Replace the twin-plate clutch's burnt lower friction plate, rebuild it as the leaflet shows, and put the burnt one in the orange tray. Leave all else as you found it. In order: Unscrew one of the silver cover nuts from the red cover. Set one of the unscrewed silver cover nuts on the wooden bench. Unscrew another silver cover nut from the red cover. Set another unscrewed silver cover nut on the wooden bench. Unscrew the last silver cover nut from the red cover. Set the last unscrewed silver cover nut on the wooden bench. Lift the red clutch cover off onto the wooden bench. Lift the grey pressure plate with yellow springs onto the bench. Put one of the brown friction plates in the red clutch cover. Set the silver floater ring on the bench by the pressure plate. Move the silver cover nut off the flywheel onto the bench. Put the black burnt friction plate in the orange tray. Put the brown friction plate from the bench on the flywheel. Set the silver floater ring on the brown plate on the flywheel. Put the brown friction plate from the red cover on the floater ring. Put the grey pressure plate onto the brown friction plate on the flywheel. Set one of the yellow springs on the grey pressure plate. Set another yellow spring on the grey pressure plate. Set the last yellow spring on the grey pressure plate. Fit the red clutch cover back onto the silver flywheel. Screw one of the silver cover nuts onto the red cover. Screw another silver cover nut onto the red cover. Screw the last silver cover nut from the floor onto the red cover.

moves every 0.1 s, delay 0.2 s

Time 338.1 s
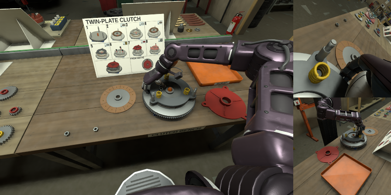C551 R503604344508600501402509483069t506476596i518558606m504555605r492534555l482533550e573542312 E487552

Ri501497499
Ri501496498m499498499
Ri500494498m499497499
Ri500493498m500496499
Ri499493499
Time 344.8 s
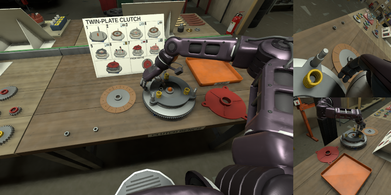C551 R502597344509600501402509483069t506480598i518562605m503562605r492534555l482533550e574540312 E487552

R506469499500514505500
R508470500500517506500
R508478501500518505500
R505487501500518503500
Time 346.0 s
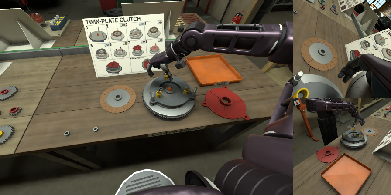C551 R507582345500600500412500547069t506480598i518562605m503562605r492534555l482533550e584530301 E487552

R503498501500519500500
R503498501500518500500
R503498500500519500500
R503499500500519500500
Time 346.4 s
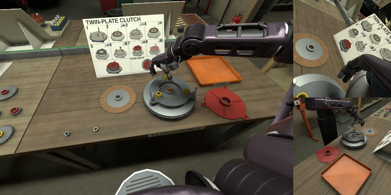C551 R509582346500600500427500569069t506480598i518562605m503562605r492534555l482533550e585527300 E487552

R502499500501519500500e496493500
R502499500501519499500
R503499500500519500500
R503499501500518500500
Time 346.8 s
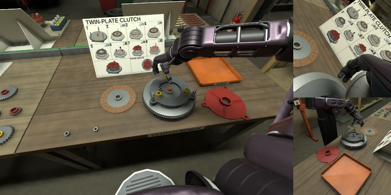C551 R511581346500600501452499587069t506480598i518562605m503562605r492534555l482533550e583524300 E487552

R504499501500518500500
R503499501500519500500
R503499501500519500500
R502500501500518500500
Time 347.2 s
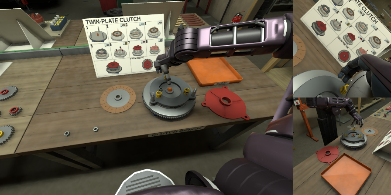C551 R513581347499600500476499597069t506480598i518562605m503562605r492534555l482533550e581523301 E487552

R503500501500518499500e489492505
R503499500500519499500e487491506
R502499500500518500500e489493505
R501499500500511500500
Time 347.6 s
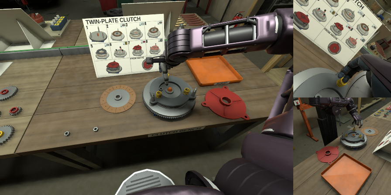C551 R514581348500600501503500600069t506480598i518562605m503562605r492534555l482533550e577520304 E487552

hold
hold
hold
hold
Rt507513506i496524500m501477477
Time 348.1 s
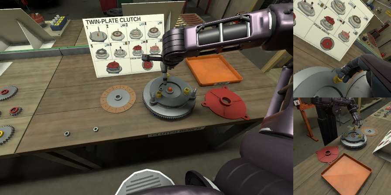C551 R515581348500600500512500599069t506480598i518562605m503562605r492534555l482533550e575519304 E487552

Rt507510505i496526499m502475459
Ri495520498
Rt502501501i498507498m501496481
Rm500499494
Rm500500497
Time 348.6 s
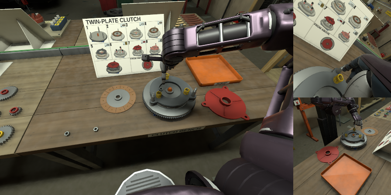C551 R515581348500600500512500599059t512490603i514586605m505537569r492534555l482533550e575519304 E487552

hold
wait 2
Rt500516501i500489501
hold
Rt500513500i500487500
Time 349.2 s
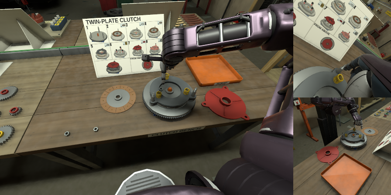C551 R515581348500600500512500599060t513490603i513588604m505537562r492534555l482533550e575519304 E487552

Rt500511500i500488500
Rt499514500i499487500
Rt500514500i500487500
Rt500501500i500497500
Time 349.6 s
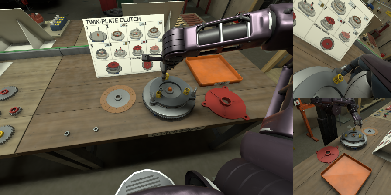C551 R515581348500600500512500599032t513509605i513570605m505537562r492534555l482533550e575519304 E487552

Rt501510498i501489498m500500499r500500499
Rt500502500i500496500m500499500r500499500
Rt500503500m500500501
Rt501510498i501490498m500500499
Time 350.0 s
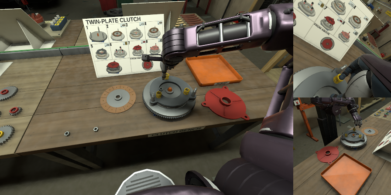C551 R515581348500600500512500599015t513520604i513559604m505537562r492534555l482533550e575519304 E487552

Rt503527490i504473490m500500498r500500498l500500498
Rt500506499i500494499m500500499r500501500l501500500
Rt499489503i499511504m500500501r500500501
Ri498514504m500500502l500500501
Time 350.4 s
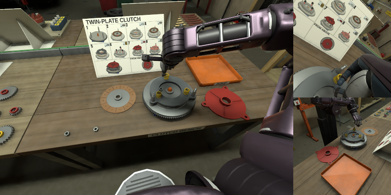C551 R515581348500600500512500599000t514534601i514544601m505536561r492534554l482533549e575519304 E487552

Rt499491502r500500501
hold
R499501499500502500500
R499508499500507500500e493497503
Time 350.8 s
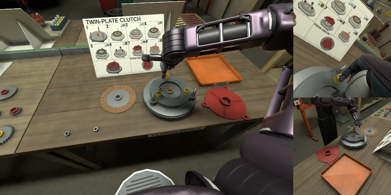C551 R515581348500600500512500599013t513522605i513557605m505536563r492534556l482533550e575519304 E487552

R500516499500512500500e485494507
R499521499501515500500e480492509
R499521499501515500500e478494509
R499519499500510500500e484499508
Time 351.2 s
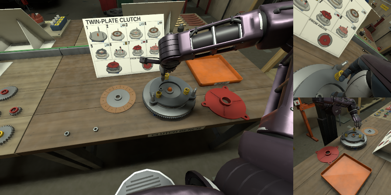C551 R515587348499600501526499597013t513521605i513557605m505536563r492534556l482533550e570518307 E487552

R499515499
R500514499
R499513499
R499508499
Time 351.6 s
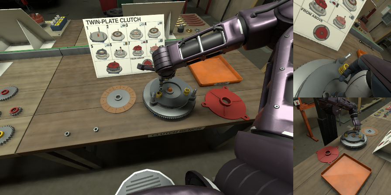C551 R515593348499600501535499594013t513521605i513557605m505536563r492534556l482533550e565518309 E487552

hold
hold
hold
R499501498499494500500t500499500i500501500
R499502496497487500500
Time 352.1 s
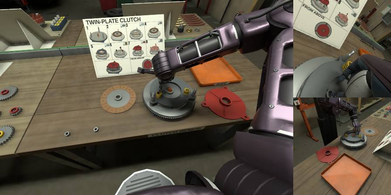C551 R515596348499600501535500594013t513521605i513557605m505536563r492534556l482533550e565520311 E487552

R499502496496484500500
R499502496496484501500
R499503496496484501500e518513494
R499503496496486501500e519517495
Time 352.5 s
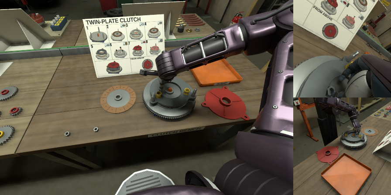C551 R515597347500600496518504598015t513520605i513558605m505536563r492534556l482533550e570521309 E487552

R500504498497491500500e514516498
R500505499499496500500e506511500
R499504500e503507501
hold
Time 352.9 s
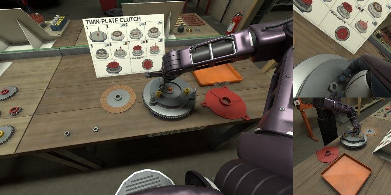C551 R515599346500600492501509600015t513520605i513558605m505536563r492534556l482533550e575527308 E487552

R499500499
hold
hold
R499502499
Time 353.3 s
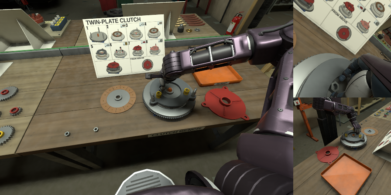C551 R515600346499600492501508600015t513520605i513558605m505536563r492534556l482533550e575528308 E487552

R498504499
R498505499
R498505499
R499504498
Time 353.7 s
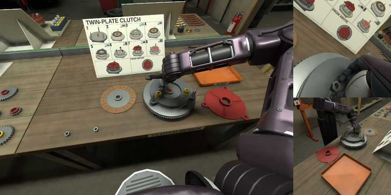C551 R514601346500600492501508600015t513520605i513558605m505536563r492534556l482533550e575529308 E487552

hold
Ri500502500
hold
Ri500503500
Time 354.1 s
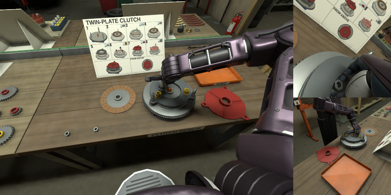C551 R514602345499600492501508600014t513520605i513557605m505536563r492534556l482533550e574529309 E487552

Rt500506500i500497501
hold
Ri500496500
Ri500496499
Rt500506498i501492498m500500498r500500499l500500499
Rt501509497i502490497m500500497r500500497l500500498
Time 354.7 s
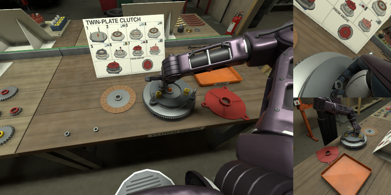C551 R514602345499600492501508600007t513526605i513554605m505536563r492534556l482533550e575529309 E487552

hold
Rm500500497l501500498
Rr500500498l501501498
Rm500500497r500500498
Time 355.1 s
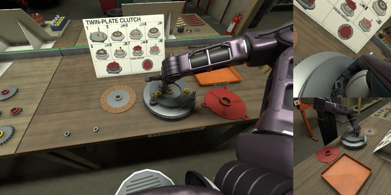C551 R514602345499600492501508600005t513527604i513552605m505536559r492534553l482533547e574529309 E487552

Rr500500498l500500498
hold
R499497499m500500497r500500498l500500498
R499494499
R499492500
R500492500m500501498r500501498l500501499
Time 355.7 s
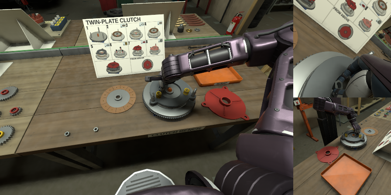C551 R514602345500600492501508600005t513527604i513552605m505537555r492534550l482534544e575529308 E487552

R500492499
R500490499
R503481497500495500500
R507472496500490500500
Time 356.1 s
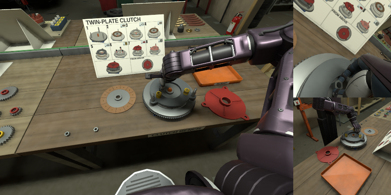C551 R515599345499600492501508600005t513527604i513552605m505537553r492535548l482535543e575528307 E487552

R509471494500486500500
R509477493500484500500
R506487495500483500500e519507486
R503494497500482499500e515510489
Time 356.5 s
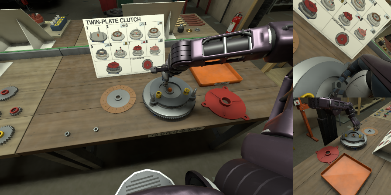C551 R517590344500600492489508599005t513527604i513552605m505538553r492535548l482535543e581525302 E487552

R502498498500481499500e512509491
R502498498500480500500e511507491
R502498497500480500500
R502499496500481500500
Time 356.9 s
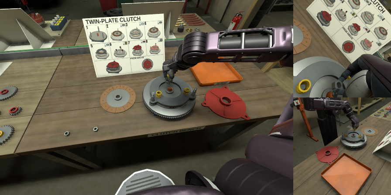C551 R519585343503600492464508593005t513527604i513552605m505538553r492535548l482535543e587527297 E487552

R502499496500481500500
R502499496500480500500
R503499496500481500500
R503499496500481500500t502508498r500501499
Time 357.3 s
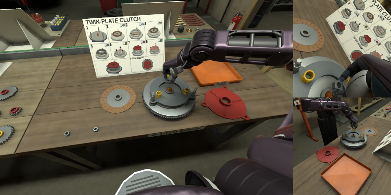C551 R521585342505600494437508577005t513527604i513552605m505538553r492535548l482535543e592531294 E487552

R503499496500480500500
R503500496500480499500
R503500496499480499500
R502500496499481500500e500501500
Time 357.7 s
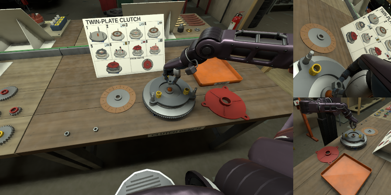C551 R522585340507600495418508557005t514527604i513552605m505538553r492535547l482535543e593533293 E487552

R501500496500481500500
R501500497500480500500
R502500497500480499500
R502501497500481499500
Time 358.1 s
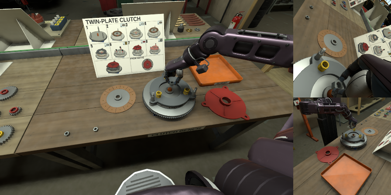C551 R523585339508600497407509536005t514527604i513552605m505538553r492535547l482535543e593533293 E487552

R502501496500481500500
R503504496500481500500
R505514492500483500500
R507523489500486499500
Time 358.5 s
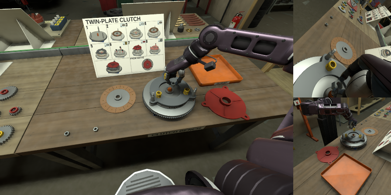C551 R525585338509600499401509505005t514527604i513552605m505538553r492535547l482535543e592535295 E487552

R505523491500491499500e502506499
R501518496
R499514499500500500500
R499512499
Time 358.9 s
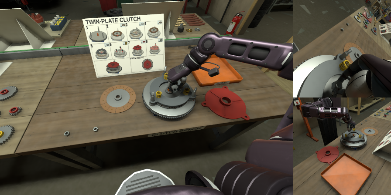C551 R527594335510600501401510488005t514527604i513552605m505538553r492535547l482535543e592538295 E487552

R500507499
hold
hold
hold
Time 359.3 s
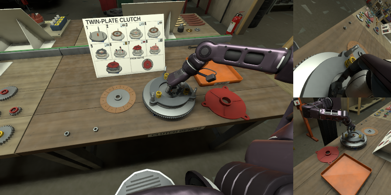C551 R527598335510600501401510488005t514527604i513552605m505538553r492535547l482535543e593540295 E487552

R499502500
R499504501
R499506502
R499505501
R499504500
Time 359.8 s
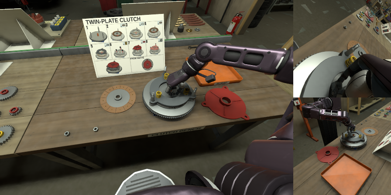C551 R527599335509600501401510489005t514527604i513552605m505538553r492535547l482535543e592540296 E487552

R499503499
R499504499
R499504500
hold
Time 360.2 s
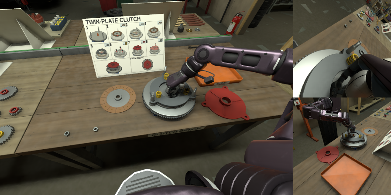C551 R527601336510600501401510489005t514527604i513552605m505538553r492535547l482535543e592541296 E487552

Rt500507498r499501500
hold
hold
Rt500503499i500497499
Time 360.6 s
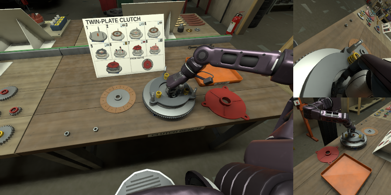C551 R527602336510600501401510489004t514528604i514551605m506538553r492536547l482535543e592541296 E487552

Rt501500500i500499500r501499500
Rt500498500i500502500
Rt500497500i500504500
hold
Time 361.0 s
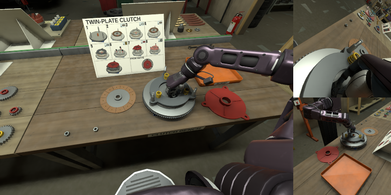C551 R527602336510600501401510489005t514527604i513551605m506538553r492536547l482535543e592541296 E487552

hold
Rt500499500
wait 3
R499495499
R499490499i500501500
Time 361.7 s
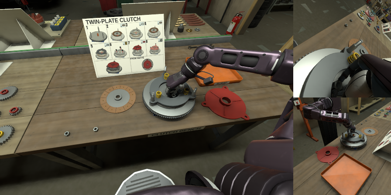C551 R527602336510600501401510489009t514524604i513554604m506538553r492535547l482535543e592541296 E487552

R499487499t500498500m500499503r500499503l500499502
R499485499i499502501m500500505r500499504l500499504
R498477498500504503500t499498501m500500506r500500505l500499504
R497470497500509505500m500500505r500499505l500499504
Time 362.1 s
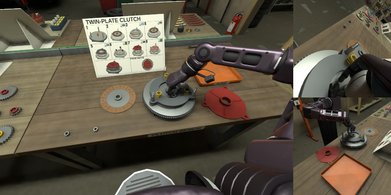C551 R527599336510600501401510489010t514524604i513555604m506537553r492535548l482535544e592540296 E487552

R497468495500513506500t499499500m500500502l500499503e510493486
R496472494500514506500m500500502r500499503
R495483495500516504500m500500502
R496492497500518502500
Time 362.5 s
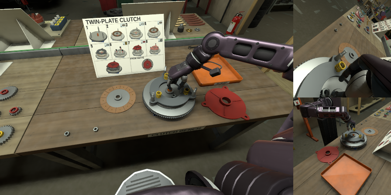C551 R526587335503600500400503502013t513522604i513557606m506537559r492533554l482533549e596538290 E487552

R496497498500519500500m500500502
R496498498500519500500
R496498497500519500500
R496499497500519500500
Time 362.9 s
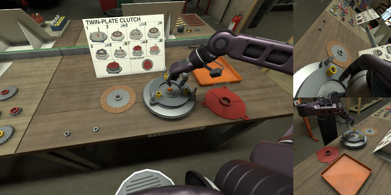C551 R524583334500600500404500527013t513521604i513557606m506537562r492533556l482533550e598538287 E487552

R496500497500519500500
R496500497500519500500
R496500497500519500500e500495498
R495500497500519500500
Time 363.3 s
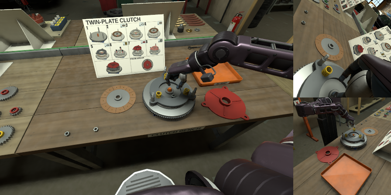C551 R523583333500600500413500549013t513521604i513557606m506537562r492533556l482533550e599538286 E487552

R495499497500519500500
R495500497500519500500
R496500497500519500500
R495500497500519500500
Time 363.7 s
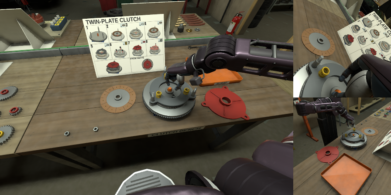C551 R522583332500600500432500573013t513521604i513557606m506537562r492533556l482533550e598535287 E487552

R495499497500519500500
R494499497500519500500
R495500497500519500500
R496500498501519500500
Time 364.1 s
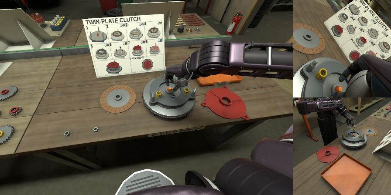C551 R520583331500600500451500587013t513521604i513557606m506537562r492533556l482533550e596533289 E487552

R496500498501519500500e487488512
R496500497500519500500e485486512
R496501497500519500500e482484512
R496501498500519500500e481482511
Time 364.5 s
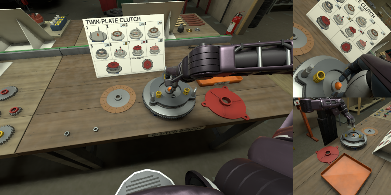C551 R519583330500600501479499598013t513521604i513557606m506537562r492533556l482533550e589528296 E487552

R497500498500519500500e479479511
R497501498500519500500e477477510
R496503497500519500500e472474510
R495507496500519500500e468475509
